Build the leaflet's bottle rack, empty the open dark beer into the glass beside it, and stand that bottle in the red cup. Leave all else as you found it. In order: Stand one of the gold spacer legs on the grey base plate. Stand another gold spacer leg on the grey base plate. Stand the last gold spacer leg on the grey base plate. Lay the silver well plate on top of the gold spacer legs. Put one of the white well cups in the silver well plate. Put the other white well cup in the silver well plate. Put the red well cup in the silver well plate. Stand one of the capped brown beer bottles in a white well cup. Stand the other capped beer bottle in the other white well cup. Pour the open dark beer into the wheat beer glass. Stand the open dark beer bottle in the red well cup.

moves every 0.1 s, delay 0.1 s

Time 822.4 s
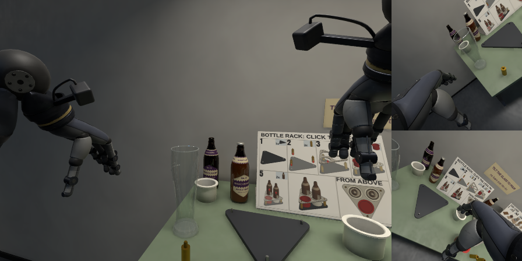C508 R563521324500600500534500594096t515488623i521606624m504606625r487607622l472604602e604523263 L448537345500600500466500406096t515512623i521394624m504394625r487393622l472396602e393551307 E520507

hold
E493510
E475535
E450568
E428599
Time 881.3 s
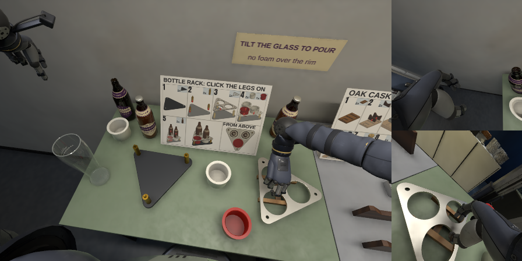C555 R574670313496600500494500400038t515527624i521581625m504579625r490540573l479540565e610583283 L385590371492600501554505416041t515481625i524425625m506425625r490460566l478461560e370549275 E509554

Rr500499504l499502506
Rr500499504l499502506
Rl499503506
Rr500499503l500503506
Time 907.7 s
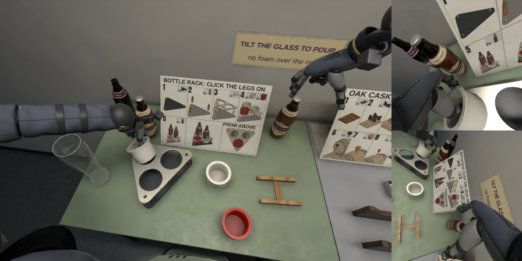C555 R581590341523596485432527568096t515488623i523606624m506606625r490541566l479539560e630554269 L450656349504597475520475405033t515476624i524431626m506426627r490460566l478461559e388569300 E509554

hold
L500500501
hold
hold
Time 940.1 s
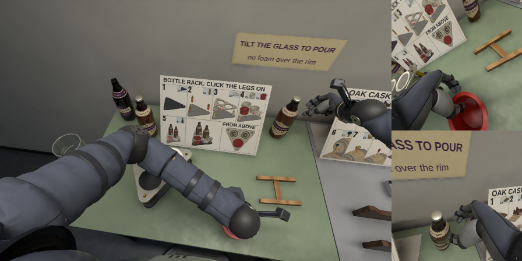C555 R606632369459585533563500578031t515524625i524569626m507570625r490540566l479540559e630577256 L534667289506599484502484401026t515474624i524433625m507434626r490460566l478461559e463598310 E509554

Lt500496500i500505500m500506499
Lt500496500i500505500m500506500
Lt500496500i500505500m500505500
Lt500496500i500505500m500505500
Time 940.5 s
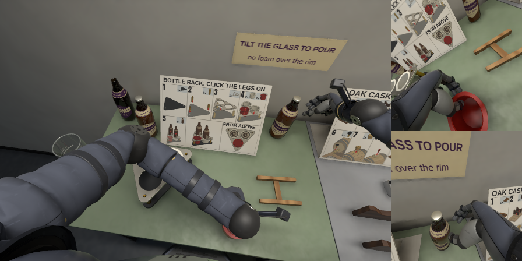C555 R606632369459585533563500578031t515524625i524569626m507570625r490540566l479540559e630577256 L534667290506599484502484401014t515470624i524440625m507441625r490460566l478461559e463598310 E509554

Lt500496500i500505500m500506500
Lt500496500i500505500m500505500
Lt500496500i500506500m500505500
Lt500499500i500504500m500501499
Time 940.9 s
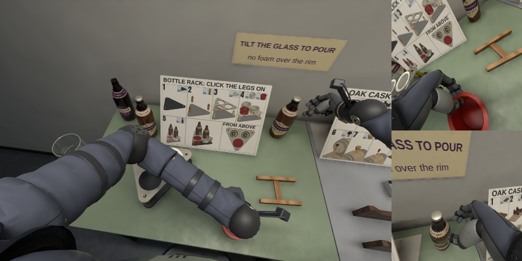C555 R606632369459585533563500578031t515524625i524569626m507570625r490540566l479540559e630577256 L534667290506599484502484401004t515465624i524445626m507447626r490460566l478461559e463598310 E509554

Lt501489496i498505497m499506496r500500499l501500499
Lt503477491i497510495m499510494r500500497l501500497
Lt504470486i496513493m498514492
Lr500500497l501500497
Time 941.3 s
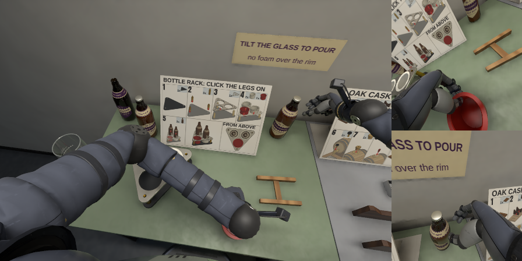C555 R606632369459585533563500578031t515524625i524569626m507570625r490540566l479540559e630577256 L534667290506599484502484401000t515463624i524448625m507449624r490460564l479461557e463598310 E509554

Li497513494m497514493r500500497
Ll501499498
Lr500500497l500500498
hold
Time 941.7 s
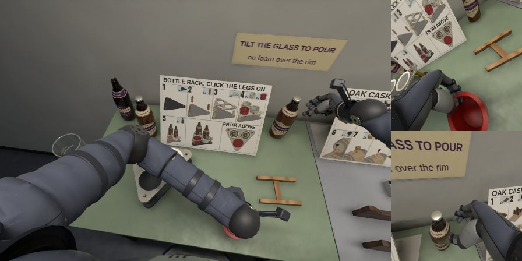C555 R606632369459585533563500578031t515524625i524569626m507570625r490540566l479540559e630577256 L534667290506599484502484401000t515462623i523448624m507449625r490460561l479460555e463598310 E509554

Rt500499500i500502500 Lr500499497l500500498
Rt500492501i500511502m499505501r500500503l500499501
Rt500479502i499521502m499517502r499501525l501496513
Rt500473500i498530499m498524502r496527551l499508537 Lt503473487r500499499l500499499
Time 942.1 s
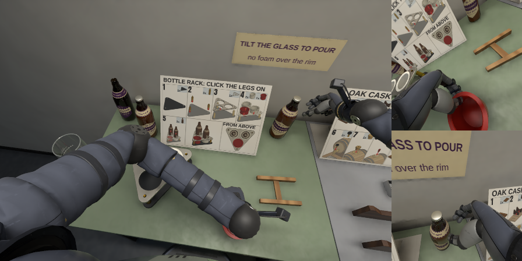C555 R606632369459585533563500578041t515519625i524577627m506573626r490540568l479539561e630577256 L534667290505599484502484401000t515462623i523448625m507449625r490459558l479460552e463598310 E509554

Rt500474497i497522497m498525500r497555550l495541546
Rt500483497i498514497m498519498r498558527l491563528
Rm499512497r501538505l494551506 Lr500499499l500499499
Rm500506498r501518498l498527494
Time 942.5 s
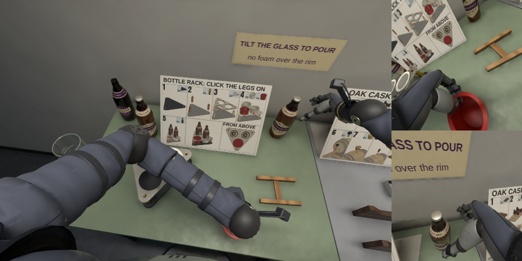C555 R606632369459585533563500578096t515490623i521603625m504603626r487594624l473587609e630577256 L534667290506599484502484401000t515462623i523448625m507449625r490459557l478459552e463598310 E509554

Rr500508498l500510495
R499500500t500506501i500496501m500497500r500500499l501500500
R497505502i500494501m500494500r500496500 L500492500
R493511504t500505501m500494500r500495500 L499483501
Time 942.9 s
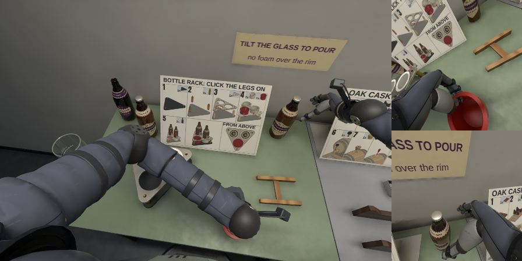C555 R606632369459585533563500578096t515491624i521603625m504604625r488604622l473600605e630577256 L534667289505599484502484401000t515462623i523448624m507449625r490458556l478458551e463598310 E509554

R491517507 L488475506500498500500
R491521510 L474470513500495500500e477484515
R488523510 L462470518500492500500e466482516
R486524508 L456472521499491500500e459483513
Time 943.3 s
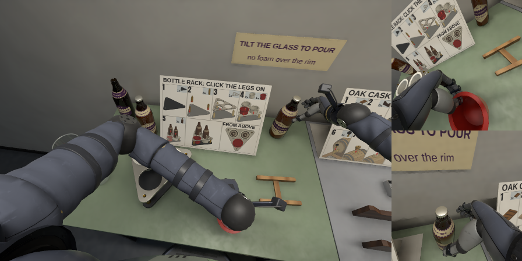C555 R602640372459585533563500578090t515494624i521600625m504600625r488600622l473600605e626582260 L526655293507599485507484401000t515462623i523448624m507449625r490458556l478458551e458593314 E509554

R487524508 L454476520499488500500e456486509
R489523510 L454480519500485501500t502473487i497512495m498514492r499499499e456489504
R491521508 L454484518500483501500e457491499
R492517506 L454489517500480500500e457492496
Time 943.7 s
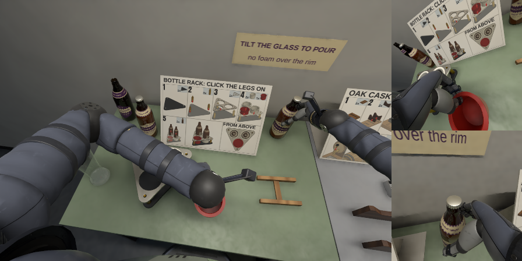C555 R597651376459585533563500578090t515494624i521600625m504600625r488600622l473600605e621588265 L507646302509599486527484405000t515462623i524448625m507449625r490457556l478458551e439587318 E509554

R495510504 L453492518500478500500e457493493
L452493521500478500500e455491490
L451495521500478501500e456490487
L452495519500478501500e458490484
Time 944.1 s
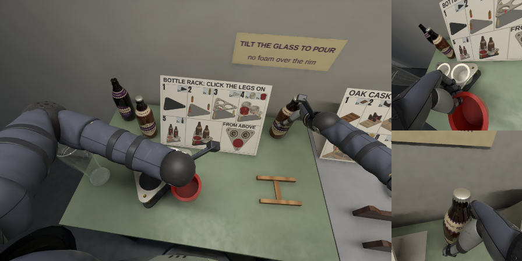C555 R595654378459585533563500578090t515494624i521600625m504600625r488600622l473600605e618591267 L486642311514598490556484419000t515462623i524448625m506449625r489457556l478458551e419583315 E509554

R500500499 L451495518500478500500e458487482
L450494517500479500500e458484480
L450496512500482500500e460484476
L451499506500484500500e462485473
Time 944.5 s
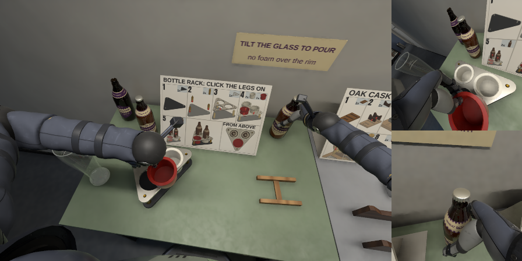C555 R595654378459585533563500578090t515494624i521600625m504600625r488600622l473600605e618591267 L464640319516599495579484441000t515462623i524448625m506449625r489457556l478458551e400578307 E509554

L465507501500489501500
L484514499500495501500
L496512499
L500505500500500500500
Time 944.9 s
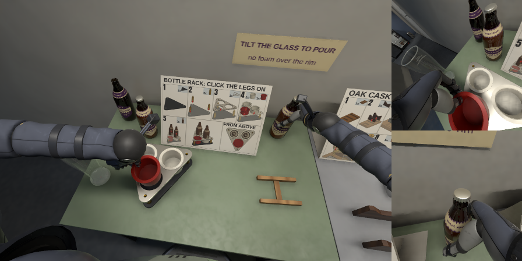C555 R595654378459585533563500578090t515494624i521600625m504600625r488600622l473600605e618591267 L452644320516599497586484452000t515462623i524448625m506449625r489457556l478458551e389575299 E509554

hold
hold
hold
hold
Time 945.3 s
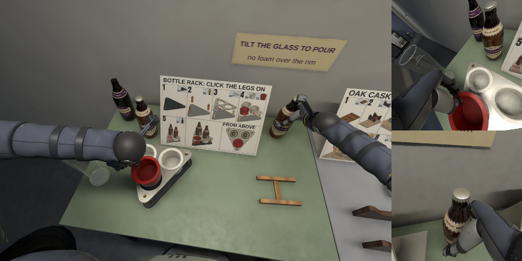C555 R595654378459585533563500578090t515494624i521600625m504600625r488600622l473600605e618591267 L451644320516599497586484452000t515462623i524448625m506449625r489457556l478458551e389575298 E509554

Rt500506500i500494500m500494500r500495500l500496502 L501502501497500500500
L502504501494500500500
Rt500506500i500494500m500494500r500495500l500496502 L501505501493500500500
Rt500506500i500494500m500494500r500495500l500496502 L499504501493500500500
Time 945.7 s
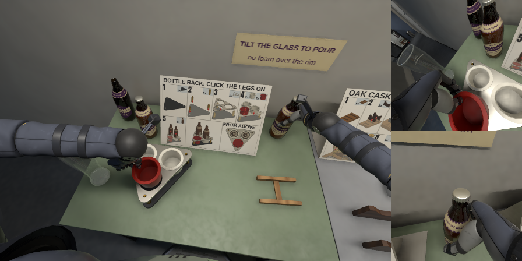C555 R595654378459585533563500578079t515500624i521594625m504594625r488596622l473596606e618591267 L452646319516598491586482453000t515462623i524448625m506449625r489457556l478458551e389575299 E509554

Rt500506500i500494500m500495500r500495500l500496502 L499502500
Rt500506500i500494500m500495500r500495500l500496502
Rt500505500i500494500m500495500r500495500l500496501
Rt500505500i500499500m500495500r500495500l500495501
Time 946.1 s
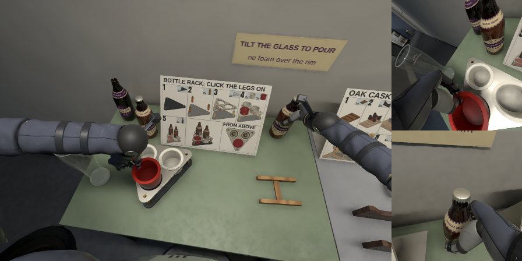C555 R595654378459585533563500578066t515507624i521588625m504588625r488589622l473591609e618591267 L452647319516598487586479454000t515462623i524448625m506449625r489457556l478458551e390575299 E509554

Rt500505500m500495500r500495500l500494500
Rt500506500i500496500m500499500r500494500l500495500
Rt500518499i500488500m500496500 L500500500
Rt502529496i500482499m500492499 L500503500499500500500
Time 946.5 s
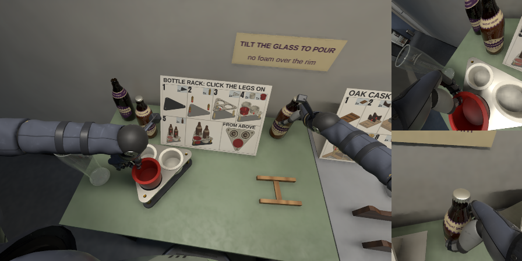C555 R595654378459585533563500578062t515509624i521587625m504587625r488583622l473584609e618591267 L452647319516598487586479454000t515462623i524448625m506449625r489457556l478458551e390575299 E509554

Rt502532495i500481499m500490499r500496500 L500507499498500500500
Rt502532493i499480498m500489498l500498500 L500512499
Rr500495500 L499517499
L500522500
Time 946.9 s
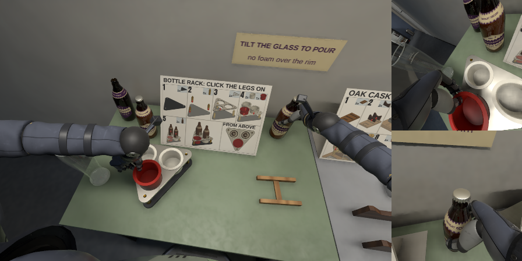C555 R595654378459585533563500578060t515511624i522585625m504586625r487582622l473582609e618591267 L451651319516598485586479454000t515462623i524448625m506449625r489457556l478458551e390577299 E509554

L500524501e506507502
L500521501
L500515500
L500508499
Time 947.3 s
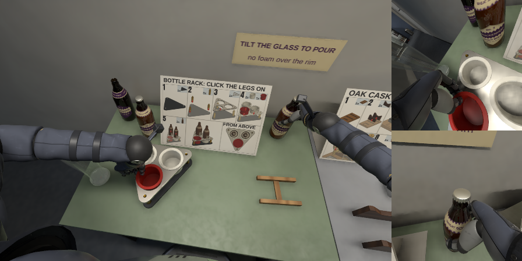C555 R595654378459585533562500578060t515511624i521585625m504586625r487582622l473581609e618591267 L451660320516598485586479454000t515462623i524448625m506449625r489457556l478458551e392580299 E509554

hold
hold
Lt502485495i499505498m499507497
Lt500499500i500500501m500501500
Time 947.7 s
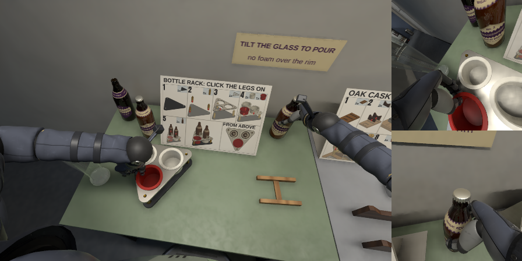C555 R595654378459585533563499578059t516511624i521585625m504586625r487582622l473581609e618591267 L451661320516598486586479454000t514463623i523449624m506450625r489457556l478458551e393581300 E509554

Lt500501500i500498500m500498500
Lt500501499i500496500m500497500
Lt500501499i500495500m500496500
Lt501506499i501489501m500489500r500501502l500501501
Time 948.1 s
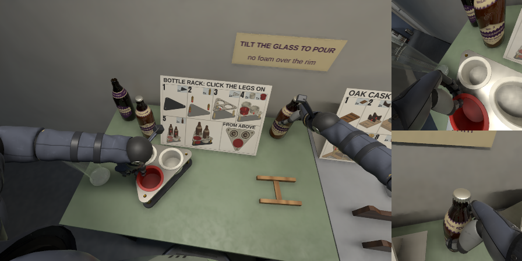C555 R595654378459585533563499578059t516511624i521585625m504586625r487582622l473581609e618591267 L451661320516598486586479454003t514467624i523449623m506448625r489457556l478458551e393581299 E509554

Lt501513500i502481502m500480501r501503503l501503503
L500503498499500500500t501510501i502478502m500480501r500502506l500501504
Lt500504501i501477502m500482501r500501504l501501503
Li500479502m500486501r500500503l500499504
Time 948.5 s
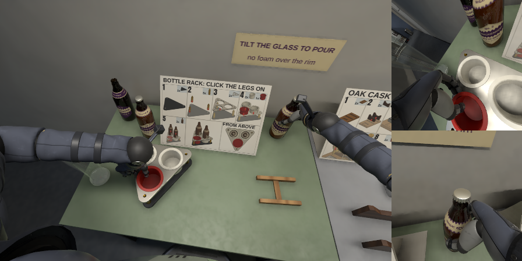C555 R595654378459585534563499578059t516511624i521585625m504586625r487582622l473581609e617591268 L452661320516598485586479454026t515478624i523439622m506434623r490460560l478460554e392581300 E509554

R499500501t502532492i499480497m500487499r501495499l500496500 Lt500498500m501490502r500500505l501501504
L496505500i501484503m501493503l501501504
Li501485504r500500502
Li502485504m500495504r500500501l500500501
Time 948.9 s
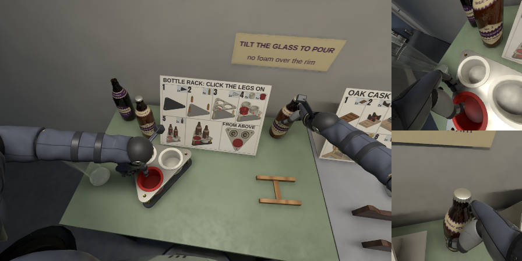C555 R595654378459585534563499578055t516514624i522583625m503585625r487581621l472578609e617591268 L452660320516598486586479454031t515476624i523432623m506428623r490460565l479461559e392581300 E509554

Rm501487498r501496500l500499500 L497503500m500496504
L497498500i502484503
L496494500m500497502
L497491500m500501500
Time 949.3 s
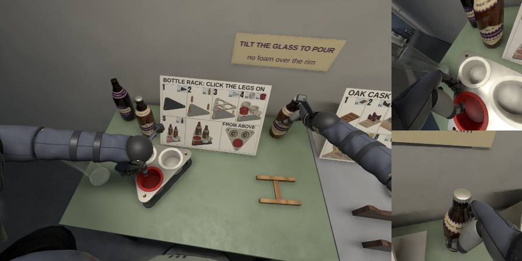C555 R595654378459585533563499578057t516512624i522583626m503585625r487581621l472577609e617591267 L452659320516598485586479454037t515476624i524423626m506424627r490460566l479461560e392580300 E509554

L499490499i500501500m500505498
Li499511499m500506498
Li499512499
Li500509499
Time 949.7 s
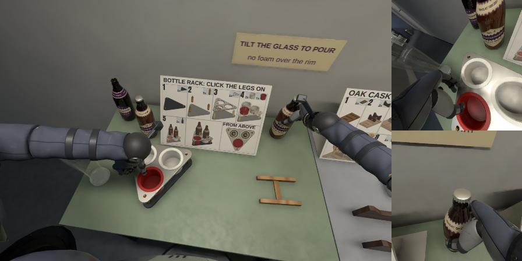C555 R595654378459585533563499578058t516511624i522583626m503585625r487581622l472577609e617591267 L451656319516597485586478454034t515476624i524424626m506430625r490460566l479461560e391579299 E509554

hold
Li500502500
L500498501
L498491504
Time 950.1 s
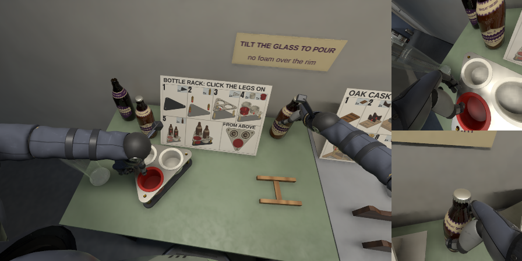C555 R595654378459585533563499578058t516511624i522583626m503585625r487581622l472577609e618591267 L451656319516597485586478454030t515476624i524431626m506430625r490460566l479461560e391579299 E509554

L494482508500501500500
L486474519500503500500
R499498500 L480468530500504500500
R499490499 L476466533500504500500
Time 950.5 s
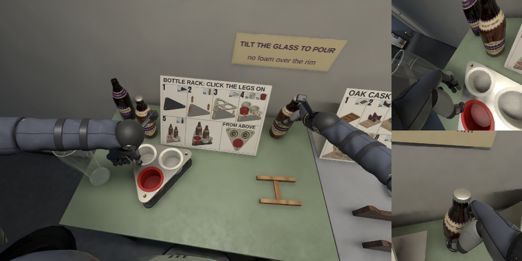C555 R595654378459585533563499578058t516511624i522583626m503585625r487581622l472577609e618591267 L447647326516598484585479452030t515476624i524431626m506430625r490460566l479461560e388574298 E509554

R499479498e509489497 L474466531500505500500e485474491
R499464492e516483491 L470465529500506500500
R499453481e522479483 L465464527500507500500
R498452470500499500500 L459465523500507500500
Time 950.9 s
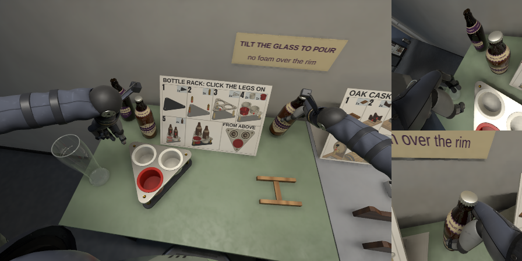C555 R594645374459585533563500578058t516511624i522583626m503585626r487581622l472577609e621587264 L435632339514597483581478445030t515476624i524431626m506430625r490460566l479461560e381563293 E509554

R496455464 L456466520501507500500
R487460462500498500500 L456468519501508500500
R477465464500497500500 L458470519500508500500
R465474470500496500500 L459470521500508500500
